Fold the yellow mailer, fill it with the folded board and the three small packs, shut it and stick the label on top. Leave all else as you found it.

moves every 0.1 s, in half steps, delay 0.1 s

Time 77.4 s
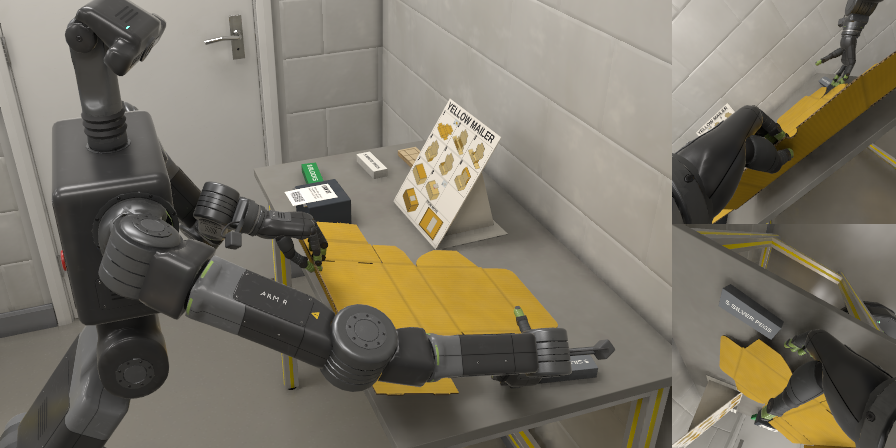C531 R575727523493511599501599489096t515488623i521605625m504606625r487607621l472604602e503677463 L485707561539592505409539489000t514462624i521449626m503451625r488453621l472451609e424718617

R493514515510494501500
R494508521506496499500
R493502529504496500500
R491498531
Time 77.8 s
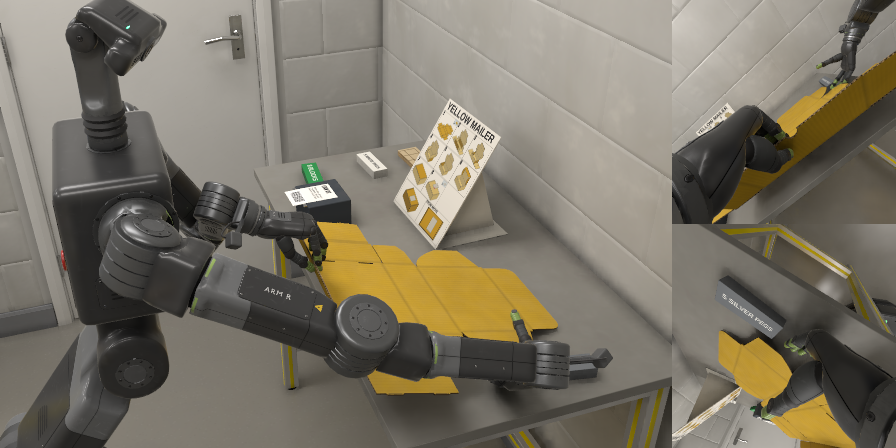C531 R574730526489505599501600495096t515488623i521605625m504606625r487607621l472604602e503678471 L485707561539592505409539489000t514462624i521449626m503451625r488453621l472451609e424718617

R491496533502498500500
R491498529
R491498531
R491498531500498500500
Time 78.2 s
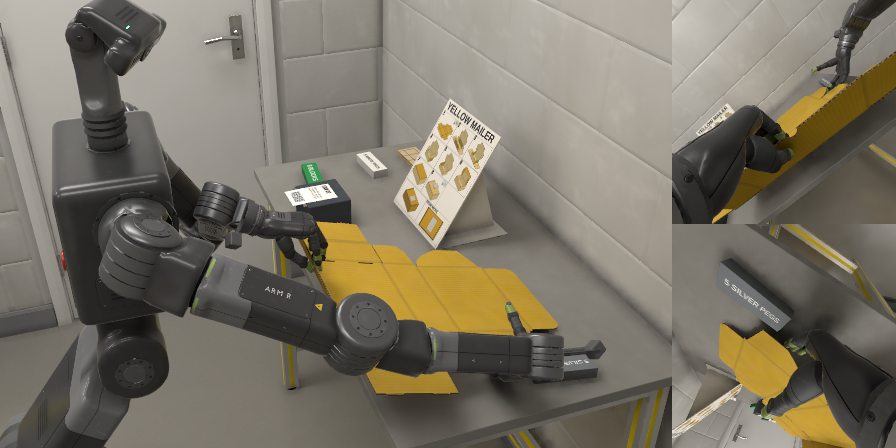C531 R573730533488504599501600497096t515488623i521605625m504606625r487607621l472604602e503679473 L485707561539592505409539489000t514462624i521449626m503451625r488453621l472451609e424718617

R493498531
R495498529
R494498525
R496496516
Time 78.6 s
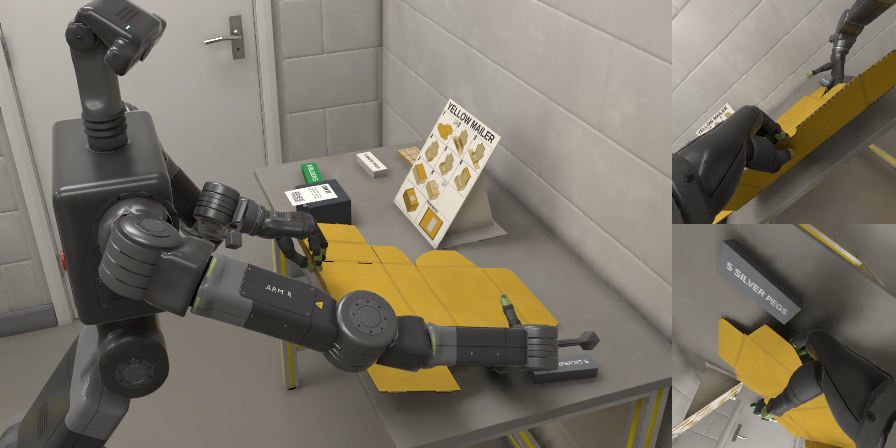C531 R572730538487503599500600497096t515488623i521605625m504606625r487607621l472604602e503680475 L485707561539592505409539489000t515462624i521449626m503451625r488453621l472451609e424718617

R495496511
hold
Ri501502499
hold
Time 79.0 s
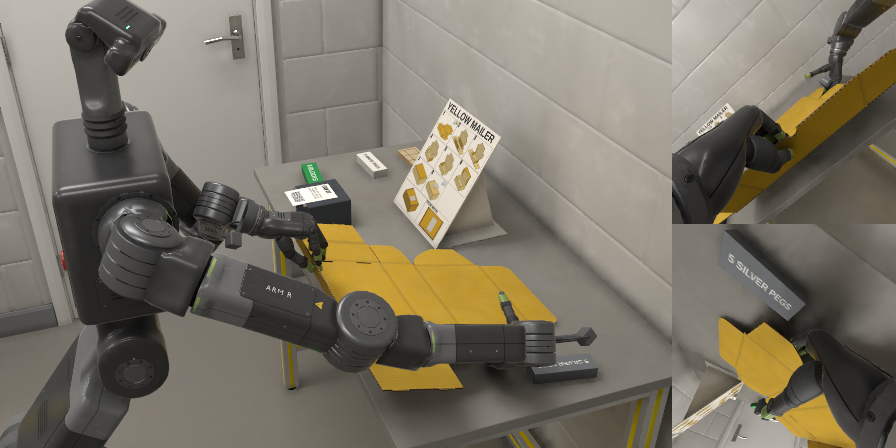C531 R572730540487503599501600497096t515488623i521605625m504606625r487607621l472604602e503680475 L485707561539592505409539489000t515462624i521449626m503451625r488454621l472451609e424718617

hold
Ri500504499 L498502500
Ri500505498 L498506500500502500500
L496514500500502502500
